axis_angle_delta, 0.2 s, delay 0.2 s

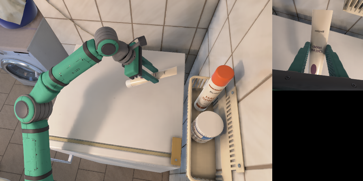R 658 -358 1399, 9 -58 -81, -99 -14 -1, 41. Camera 268 -372 2056, 42 11 -90, 15 -99 -6

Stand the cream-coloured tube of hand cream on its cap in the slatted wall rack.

position: -6.7 -0.6 7.9; rotation: -0.97 -0.08 -0.25 17.4; gripper: 3.1
